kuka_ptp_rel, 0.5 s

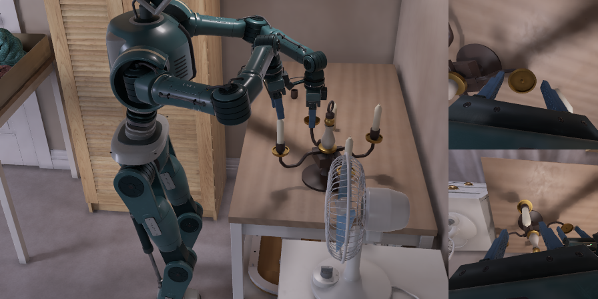R joints 96 38 -86 115 -91 91 -115, 422 -107 1110, 17 3 -99, -21 98 0, 64. L joints 77 21 -86 73 79 -86 49, 541 98 963, 0 0 -100, 5 100 0, 76. Torso joints 483. Base. Camera 398 -1610 1940, -8 84 -54, 100 7 -3

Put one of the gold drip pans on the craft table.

L: PTP_REL {A1 -0.21, A2 -0.19, A3 -0.08, A4 -0.17, A5 -0.13, A6 0.20, A7 -0.46}
L: GRIP(73.3)
